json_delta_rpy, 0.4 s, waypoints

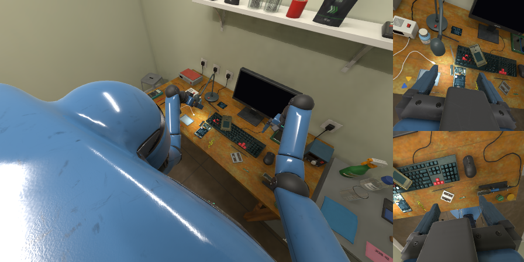R 637 37 275, 0 0 -100, 0 -100 0, 94. L 531 513 256, 67 -7 -74, 1 -99 11, 94. Camera 81 52 851, 41 41 -81, 71 -70 0

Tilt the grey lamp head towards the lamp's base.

{"right": {"position": {"x": 0.2, "y": 0.1, "z": -0.2}}, "left": {"position": {"x": 29.5, "y": 73.2, "z": -2.3}, "rotation": {"roll": -1.7, "pitch": -7.9, "yaw": 0.3}}}
